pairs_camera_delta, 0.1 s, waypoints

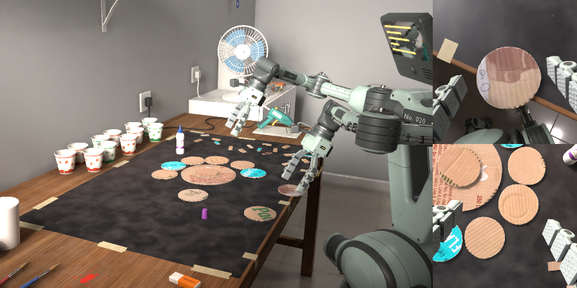R 52 -51 1506, -49 85 18, -14 -28 95, 100. L 228 116 1307, -49 86 14, -22 -28 93, 100. Camera 508, 2 -96 -29

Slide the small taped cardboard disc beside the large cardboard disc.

L: position x=+1 y=+11 z=+5
